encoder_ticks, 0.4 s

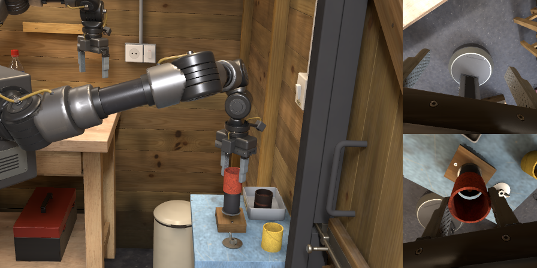R joints 119 48 -131 81 -76 22 122, 549 -491 158, 0 0 -100, -6 -100 0, 52. L joints 129 6 -123 66 -84 46 141, 595 154 333, 0 0 -100, 0 -100 0, 110. Torso joints 730. Camera -540 -1202 730, 75 57 -33, 62 -78 5
3408,2599,563,2966,1184,2294,3432,52,3515,2115,654,2796,1095,2571,3652,110,730

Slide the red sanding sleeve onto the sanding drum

3343,2612,576,2978,1233,2251,3453,50,3514,2115,654,2796,1095,2571,3651,110,730
